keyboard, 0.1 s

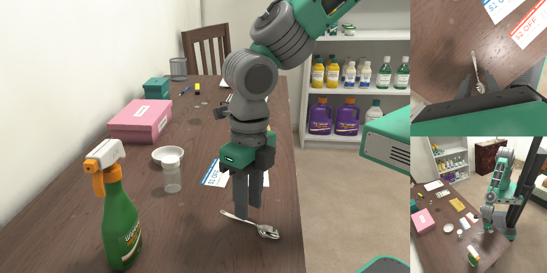R 64 410 544, 0 100 0, 67 0 74, 34. Camera 453, -2 43 90, 100 4 0

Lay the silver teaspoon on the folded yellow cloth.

> f3 s2 e1 x5
